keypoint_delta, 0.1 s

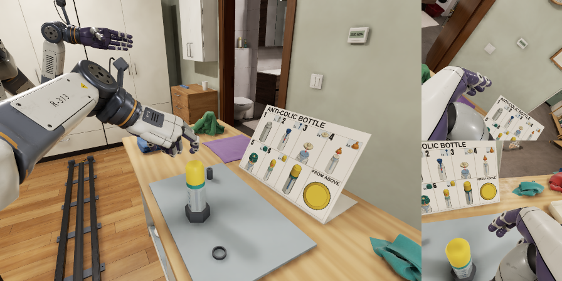R -98 227 488, 2 85 52, 100 1 -6, 80, tips 15 -1 125, 24 94 125, 7 94 125, -10 40 66, -21 39 59. L -341 -18 901, 84 22 -49, -50 0 -86, 96, tips 15 12 123, 21 -106 124, 4 -106 125, -13 -107 122, -28 -104 102. Base. Camera 525, -1 40 91, 100 3 0

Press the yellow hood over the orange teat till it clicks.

done
